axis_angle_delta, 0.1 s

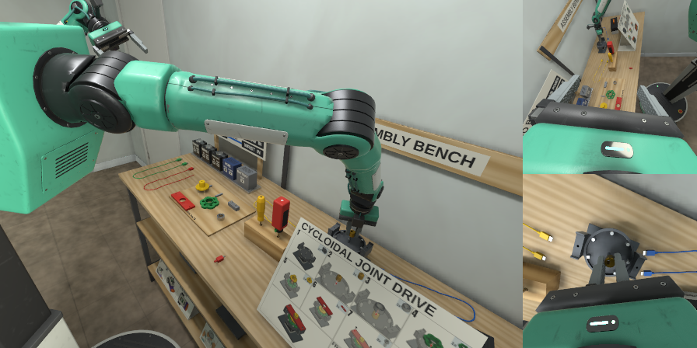R 365 -799 116, 18 -4 -98, -15 -99 1, 18. L 525 5 602, -25 -78 -57, -77 52 -37, 110. Base. Camera -357 -576 721, 86 12 -50, 16 -99 4

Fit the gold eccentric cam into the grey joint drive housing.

right position: 0.0 0.1 -0.6; gripper: 0.9
left position: 0.0 0.0 0.0; rotation: -0.73 -0.68 -0.01 0.1
base: 0.0 0.0 0.0
